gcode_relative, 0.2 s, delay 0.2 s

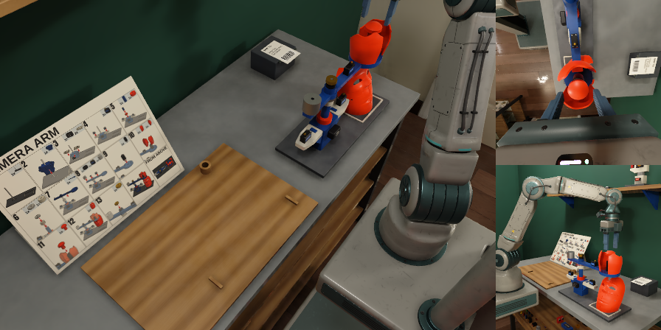R 417 -388 325, 0 1 -100, 100 2 0, 56. Base. Camera 50 613 946, 39 -49 -78, -78 -63 0

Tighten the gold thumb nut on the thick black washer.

G91 G1 X0.0 Y0.1 Z-10.3
